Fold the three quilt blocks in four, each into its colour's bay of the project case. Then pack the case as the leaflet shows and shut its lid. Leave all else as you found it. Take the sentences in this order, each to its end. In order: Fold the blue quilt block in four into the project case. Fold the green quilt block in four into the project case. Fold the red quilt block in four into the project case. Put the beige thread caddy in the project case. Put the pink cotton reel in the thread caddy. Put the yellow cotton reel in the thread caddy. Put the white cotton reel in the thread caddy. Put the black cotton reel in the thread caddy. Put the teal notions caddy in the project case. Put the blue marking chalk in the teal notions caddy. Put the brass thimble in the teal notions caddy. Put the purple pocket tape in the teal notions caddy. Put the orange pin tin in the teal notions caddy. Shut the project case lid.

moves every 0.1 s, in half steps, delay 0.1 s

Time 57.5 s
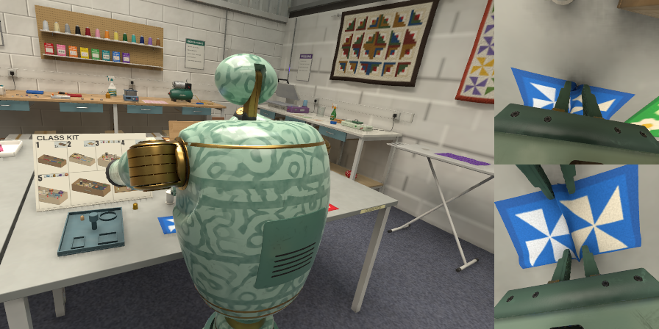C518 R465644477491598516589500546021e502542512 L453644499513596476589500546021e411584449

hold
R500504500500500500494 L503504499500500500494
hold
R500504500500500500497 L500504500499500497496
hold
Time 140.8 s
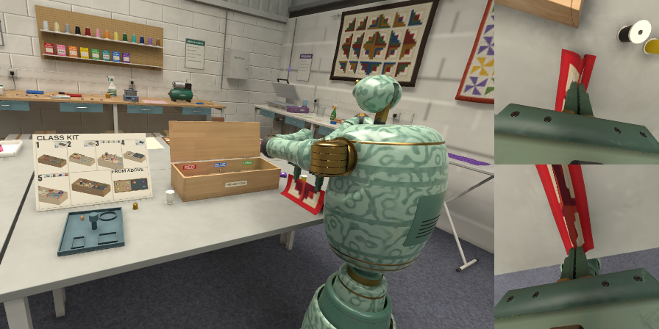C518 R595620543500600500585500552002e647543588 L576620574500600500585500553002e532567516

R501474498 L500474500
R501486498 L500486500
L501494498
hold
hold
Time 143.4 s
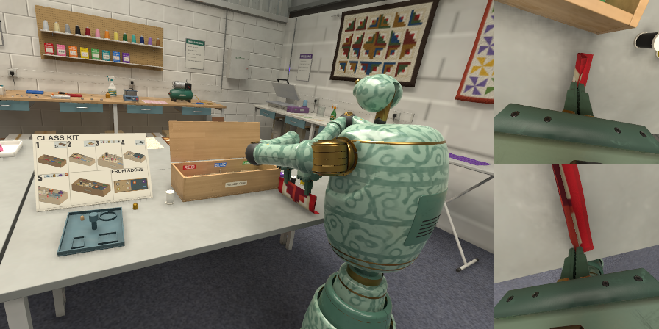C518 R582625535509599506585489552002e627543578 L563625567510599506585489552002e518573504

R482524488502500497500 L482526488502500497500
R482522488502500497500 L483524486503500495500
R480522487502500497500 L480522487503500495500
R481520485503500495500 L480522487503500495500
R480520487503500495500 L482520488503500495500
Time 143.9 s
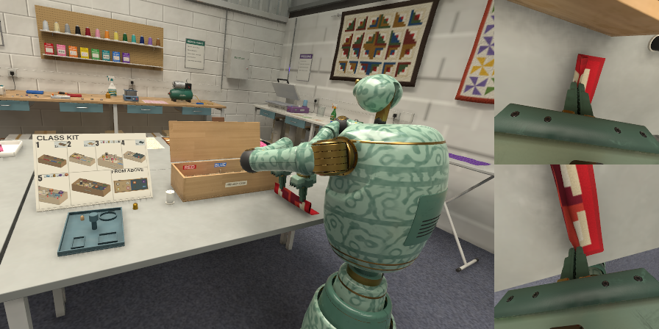C518 R577632532514599508584484552002e619547573 L557632564514599508584484552002e513579497

R480520487502500497500 L480520487503500495500
R482520488502500497500 L480520487
R482520488505500496500 L483520486503500495500
R481520485 L482518488503500495500
R479520484502500497500 L480520487503500495500
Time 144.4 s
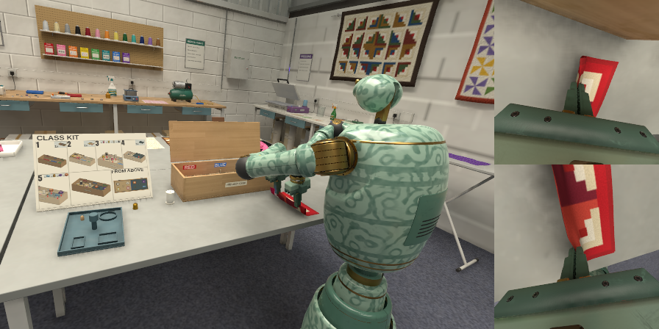C518 R572637529518598511583479551002e611552566 L552637560518598511583479551002e510583490

R480520487503500495500 L480520487503500495500
R482520488503500495500 L482520488503500495500
R485514490e487526484 L483514489
R491510492501500498500e494526491 L488510492501500498500
R495506497e496516495 L495506497
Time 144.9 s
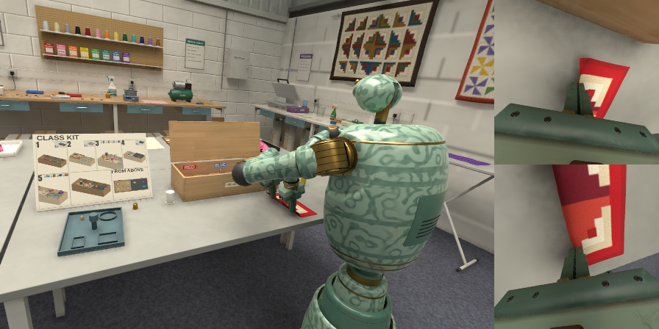C518 R567642525522597513583475550002e606557560 L547642557521597513582475551002e507587484

hold
hold
hold
R501496498500500500514 L499496497501500498515
R501492496500498500532 L499492494501500498532
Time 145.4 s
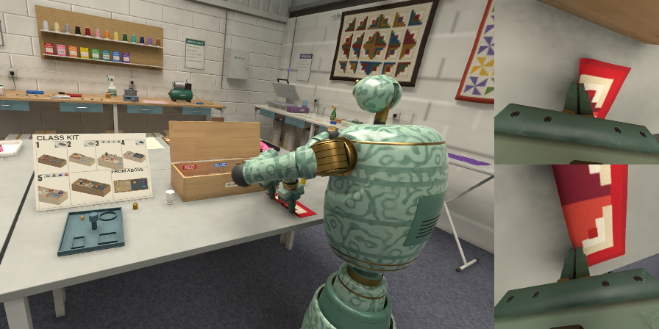C518 R566643525522597513583474550002e605559559 L547643557522597513582474551002e507588483

R499482494 L497480493499500502500
R499468494499500504511 L496466495497498505511
R508450503493498510500 L503450502494496508500
R520442513491492513500 L513442506491492511500
R527456520492482512500 L512456503489482509500
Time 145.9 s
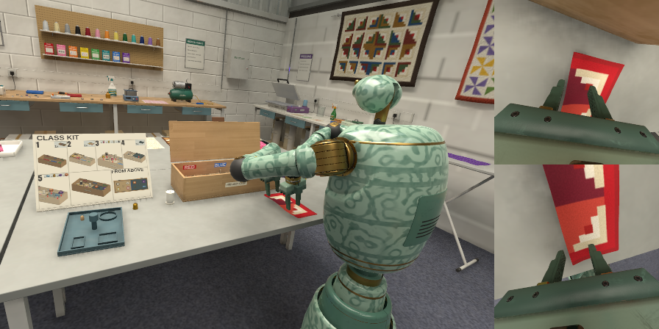C518 R567634525517598511583480553044e607554562 L547634556518598511582479553044e505583484

R526478522494472508503 L505478496489474505503
R524490521495468504500 L498490492492468502500
R523494523495468504500 L497492491491468499500
R524494525495468504500e542516538 L496492488490468501500
R523494527496466507503 L497494486490468501503
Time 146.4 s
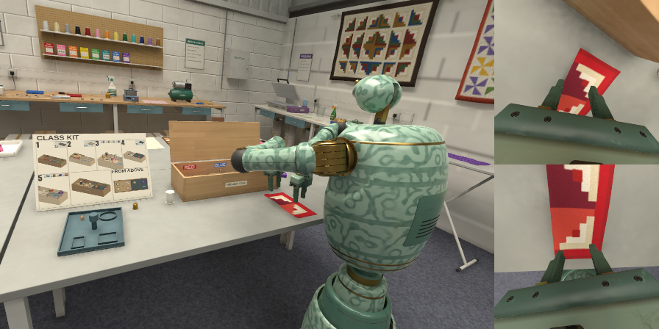C518 R574629531507599509567489573047e618551573 L547629555513599506566487574047e505576489

R521496526496466507500 L497496486492468502500
R520496525497468505500 L497496486492468502500
R517496525497468505500 L497496483492468502500
R515496524497468505503 L498496484491470499503
R512498522495468504500 L501498484491470499500
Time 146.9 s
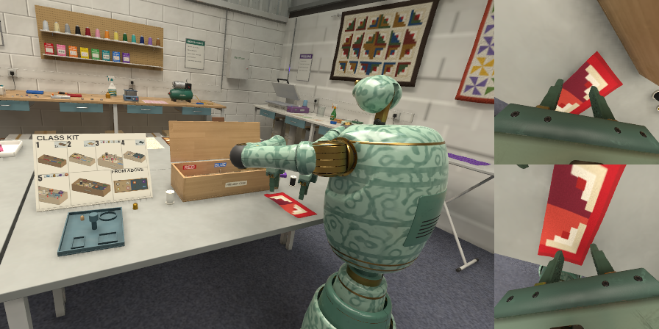C518 R579628538499600506542495591053e630555582 L546628551510599502541494591053e504572488

R508498520495468504500 L503498485492468502500
R505498518497468505500 L506498487493468500500
R502500516498468503500 L508500488495468497500
R500502514499468502500 L507502490499468497500
R500504514499468502505 L508504488499468497505
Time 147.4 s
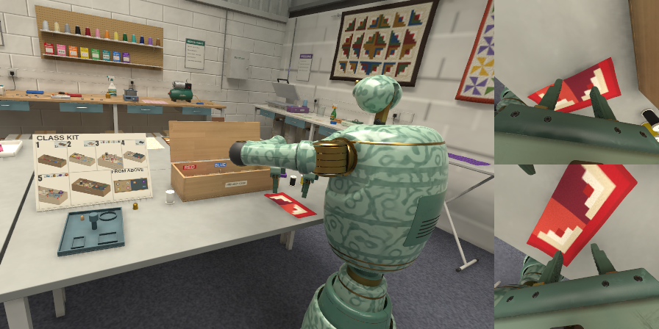C518 R580628544494600501513500599053e639559586 L548628548511599499512499599053e502570488

R499508516500466500500 L510506488499466497500
R498508518502466501497 L513506487499466497497
R496508517502468501500 L513510487501468496500
R496510517499468502500 L514512486502468497500
R495514518499468502500 L514512486501468498500
